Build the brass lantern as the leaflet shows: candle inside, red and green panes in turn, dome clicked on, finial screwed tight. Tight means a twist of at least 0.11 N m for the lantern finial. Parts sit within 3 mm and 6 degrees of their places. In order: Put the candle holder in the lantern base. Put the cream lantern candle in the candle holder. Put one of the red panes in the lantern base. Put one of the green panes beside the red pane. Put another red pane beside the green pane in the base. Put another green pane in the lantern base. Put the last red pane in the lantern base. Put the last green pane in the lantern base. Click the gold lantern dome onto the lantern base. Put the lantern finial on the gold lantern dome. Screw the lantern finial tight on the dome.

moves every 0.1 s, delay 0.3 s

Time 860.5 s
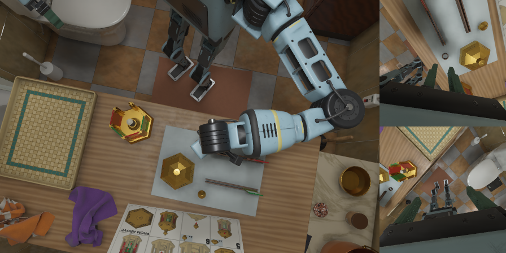C583 R412653342500600500427500568110e387632406 L527712261499600501432500427026e598661285

L558505481500474499500
L552509483500477499500
L544514486499481500500e518502521
L527516492499488500500
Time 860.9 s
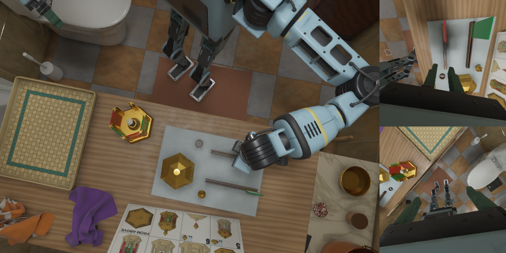C583 R412653342500600500427500568110e387632406 L553714253499600501466501406026e613661298

L510514497
L502511500
L499503499500500499500
hold
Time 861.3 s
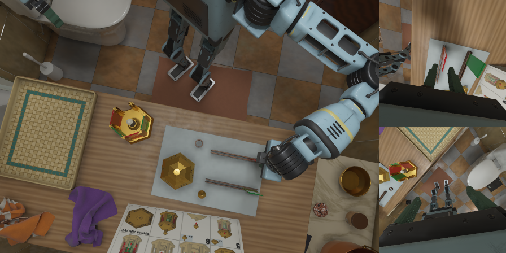C583 R412653342500600501427500568110e388632407 L563720251499600500481500402026e618661304

hold
hold
hold
L500507500500500501500
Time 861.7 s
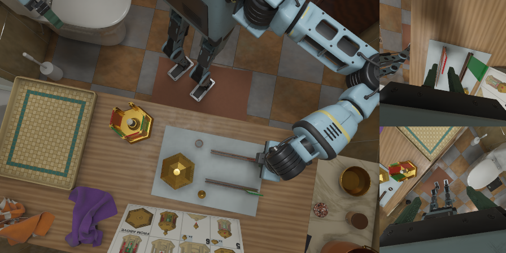C583 R412653342500600500427500568110e388632407 L563721250500600500481500402026e618661304

L501515500
L501524500
L500528500499500500500
L500523500
L501515500
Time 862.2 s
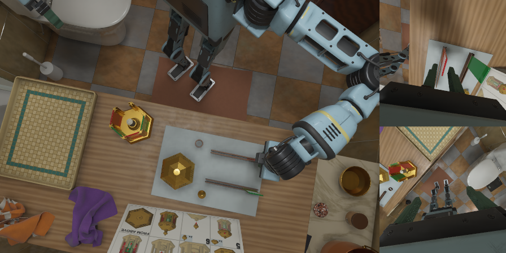C583 R412653342500600500427500568110e388632407 L563727250499600501481500402026e618661303

L500507500
hold
hold
L500500500500500500474
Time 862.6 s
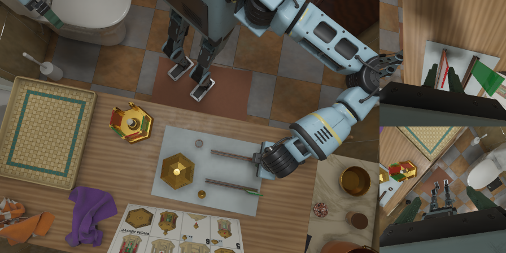C583 R412653342500600500427500568110e388632407 L563734250499600500481499402026e617661303

hold
hold
hold
hold
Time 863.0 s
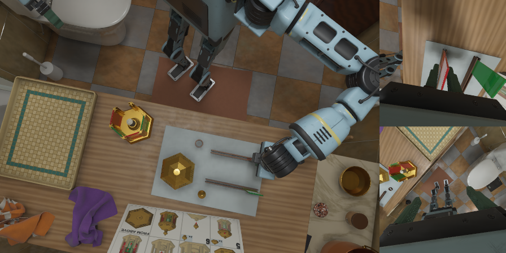C583 R412653342500600500427500568110e388632407 L563734250499600500481499402006e617661303

hold
L500489500
L500477500
L496462502
L489453504500501500500
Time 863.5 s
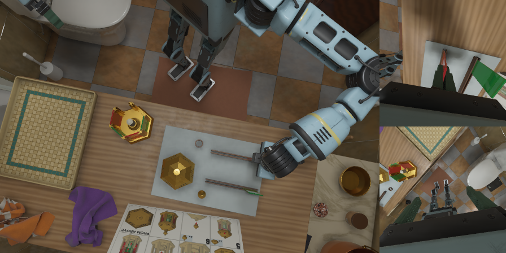C583 R412653341500600501427500568110e388632407 L563731250499600500481499402003e617661303

L476454509500504500500
L462460515501506500500
L451471520501507500500
L443478523500508500500
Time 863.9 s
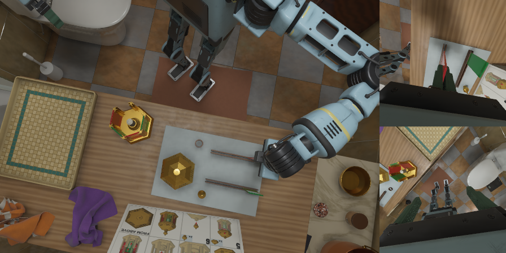C583 R412653342500600500427500568110e388632407 L556712253499600499477499403003e617660303

L439484525500508500500
L438487526500508500500
L438488526501509500500e453496467
L437488526500509500500e448493469
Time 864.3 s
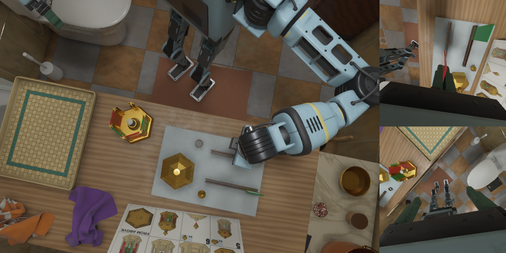C583 R412653342500600501427500568110e388632407 L534704262499600499467499406003e605660290

L438488526500508501500e444492473
L437488526500509501500e440492477
L438490526500509500500e436492482
L439489526500508500500e436491488
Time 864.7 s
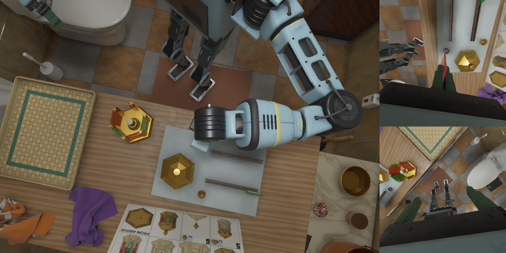C583 R412653342500600500427500568110e388632406 L507699273499600500455499411003e583658277

L438490527500509501500e435491494
L440493527500509501500e436493499
L443495525500508501500e440494504
L450501521500507500500e448497508
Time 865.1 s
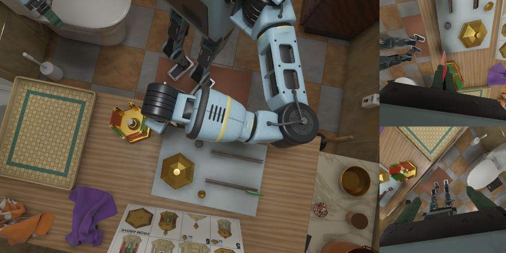C583 R412653342500600501427499568110e388632406 L480694284500600500444500417003e554654271

L468508513
L486513505500502501500
L498511500
hold
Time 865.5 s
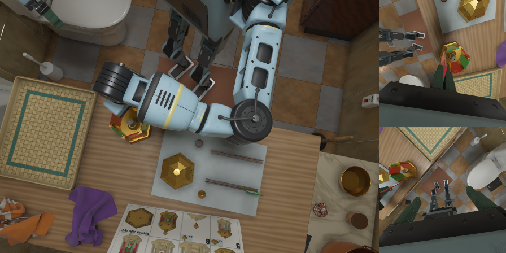C583 R412653342500600500427500568110e388632407 L459694293500600500436500423003e532652273

hold
hold
L499505501
L499509500
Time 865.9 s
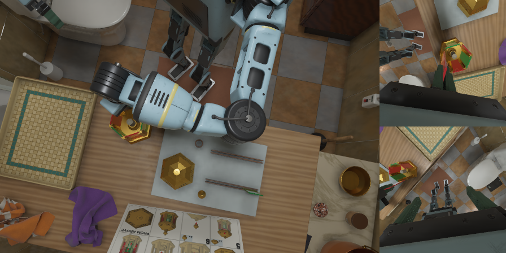C583 R412653341500600500427500568110e388632406 L458697293499600500435499424003e532654273

L500511500
L500510500
L501508500
L501506500
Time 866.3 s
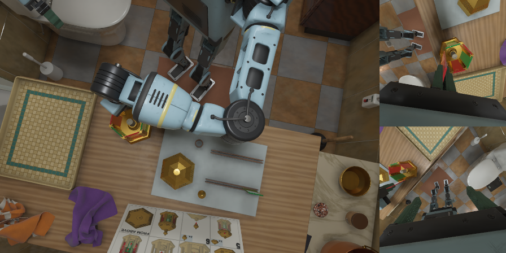C583 R412653342500600501427500568110e388632406 L458700293499600500435499424003e531655273

L500504500
hold
hold
hold
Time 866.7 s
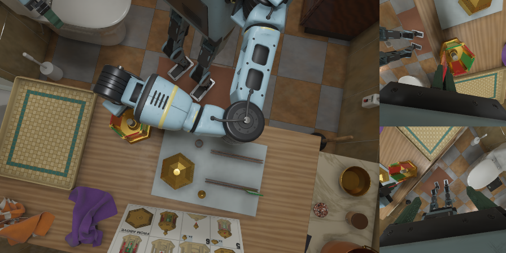C583 R412653342500600500427500568110e388632406 L458703293499600500435499424003e532657273

L500508501
L500518500
L500527500
L500531500
L500534500
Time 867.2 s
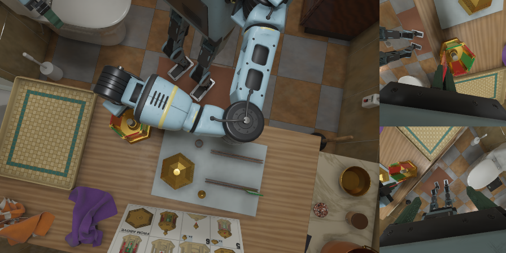C583 R412653342500600500427500568110e388632406 L458705294499600500435499424003e532659272

L500534500
L500531500
L500527500
L500518500
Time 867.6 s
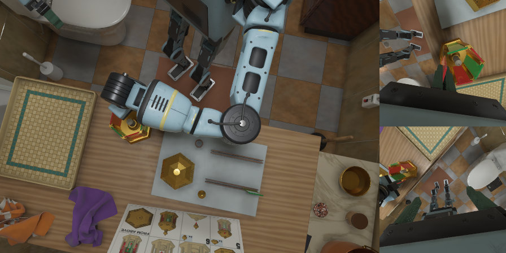C583 R412653342500600500427500568110e388632406 L458719293499600500435500424003e532666272

L500512500500500500519
hold
hold
hold
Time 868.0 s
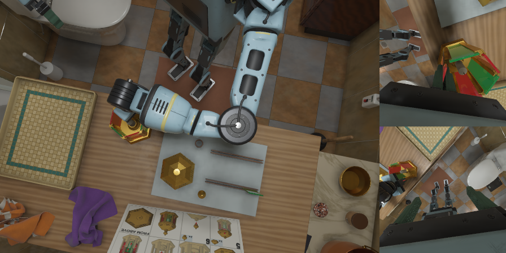C583 R412653342500600500427500568110e388632406 L458730293499600500435499424003e532670273

hold
L500500500
hold
hold
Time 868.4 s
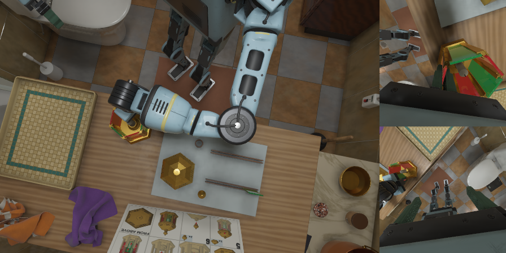C583 R412653342500600500427500568110e388632406 L458730293499600500435499424022e532670273

L500491500
L500479500
L500463499e501479498
L504455497500499500500
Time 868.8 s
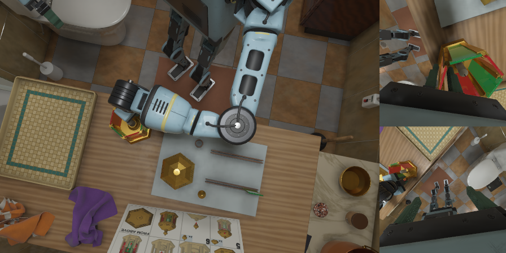C583 R412653342500600501427500568110e388632406 L458730293499600500435500424022e532670273

L516458488500497500500
L531470479500496500504
L544483470501494500500
L551494464501493499500
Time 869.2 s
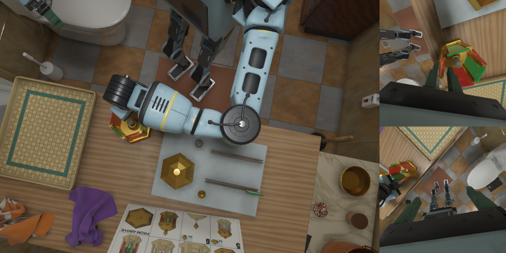C583 R412653342500600500427500568110e388632406 L459714292498600500436499423022e536661272

L554500462500492499500
L553504463500492499500
L553505463500492500500
L552506462500492500500e550499512
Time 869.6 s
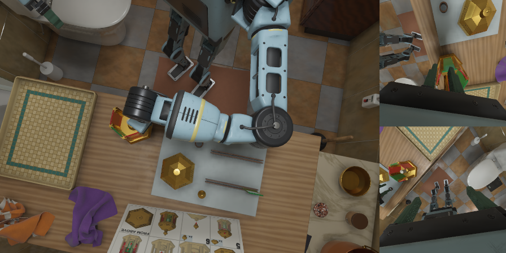C583 R412653341500600500427500568110e388632406 L482708277499600500445500416026e558660270

L553505461500492499500
L553505461500492499500
L553505461500492500500
L553504461499492500500
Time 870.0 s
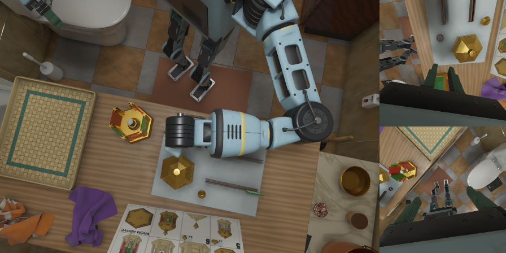C583 R412653342500600500427500568110e388632407 L502710263499600500454500411026e580661276

L553504462499492499500
L554505462500492499500
L553505463500492500500
L551507463500493500500
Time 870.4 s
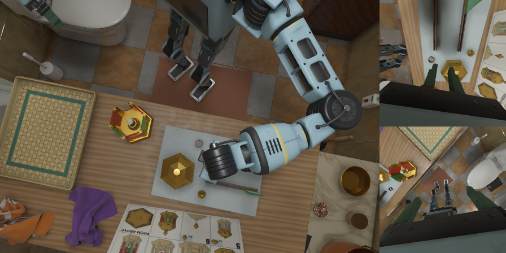C583 R412653342500600500427500568110e388632406 L526712246499600500465500406026e595662283

L546511466499493500500
L539515471499494500500
L524517482500497499500
L510516492500499499500
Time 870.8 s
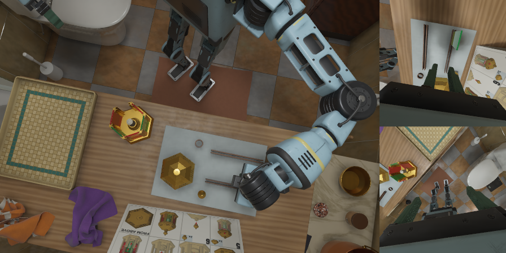C583 R412653342500600500427500568110e388632406 L548714230499600501476500403026e601662287

L501509498
L500503500
hold
hold
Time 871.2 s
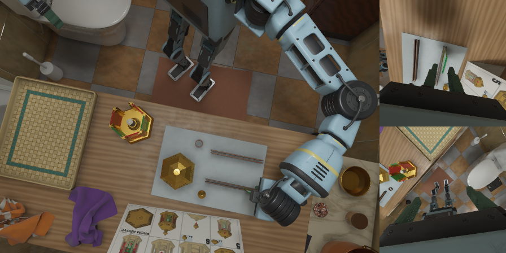C583 R412653342500600500427500568110e388632406 L557721223499600500480500402026e601663287

L500507500
L501515500500499500500
L501523500
L501527500
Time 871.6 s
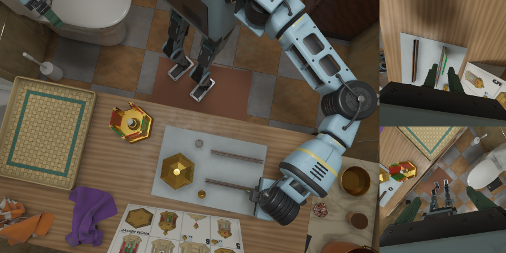C583 R412653342500600500427500568110e388632406 L558722224499600500480500402026e601663287

L500522500
L500514500
L500507500
hold
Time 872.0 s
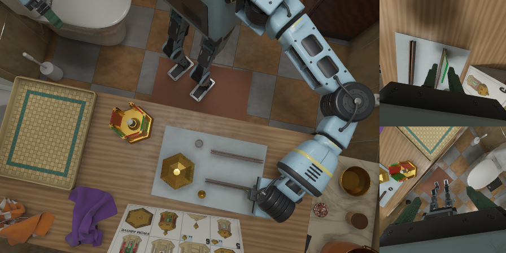C583 R412653342500600500427500568110e388632406 L558732224499600500481500402026e600665286

hold
L500500500499500500474
hold
hold
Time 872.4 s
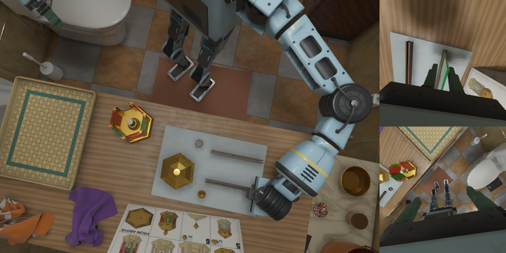C583 R412653342500600500427500568110e388632406 L558734224499600500481500402026e600665286

hold
hold
hold
L500491500
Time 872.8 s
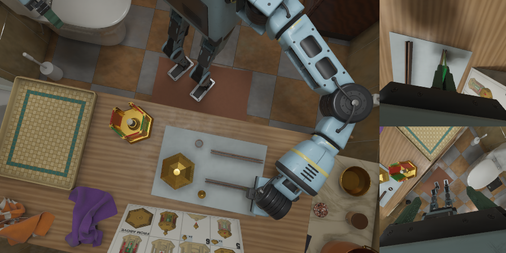C583 R412653342500600500427500568110e388632406 L558734223499600499481499402003e600665287

L500479500
L498465501
L492457505500499500500
L478462514501497500500
L463473524501495500500
